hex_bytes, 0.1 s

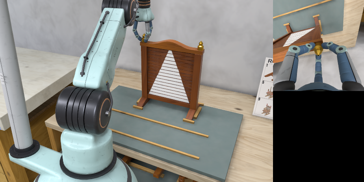R 27 406 1218, 0 100 0, -32 0 95, 21, tips 0 -19 147, 16 9 146, -15 9 145. Base. Camera 787, -1 50 87, 100 3 0

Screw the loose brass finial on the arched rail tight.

7F17FA8018027FCA5FF57800800800800800800800800800800800800
